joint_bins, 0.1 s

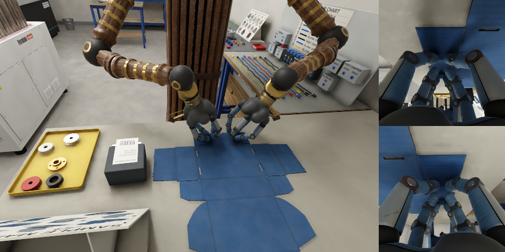R joints 58 42 -104 110 55 -74 -79, 528 -9 34, 0 45 -89, -70 64 32, 22, tips 0 -20 178, 21 1 178, 0 22 179, -22 0 179. L joints 63 57 -113 111 67 -62 -83, 529 98 35, 0 -45 -89, 71 63 -32, 23, tips 0 21 178, 22 -1 179, 0 -22 179, -22 0 179. Torso joints 500. Base. Camera 1075 -183 549, -76 12 -64, 10 99 6

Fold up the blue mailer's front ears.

128 129 129 131 127 126 130 34 128 128 128 128 128 128 128 128 128 128 128 128 128 129 129 130 129 127 129 34 128 128 129 128 128 128 128 128 128 128 128 128 128 128 128 128
